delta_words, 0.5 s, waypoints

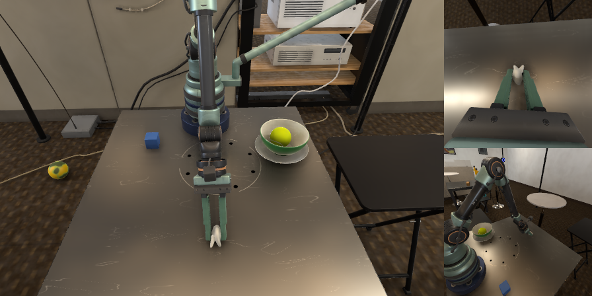R -14 549 351, 6 80 -60, -99 12 6, 23. Camera 570, 0 64 77, 100 0 0

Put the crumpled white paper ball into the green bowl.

R right 102 up 65 away 132 tipaway 13 ccw 18 tipleft 3 close 3
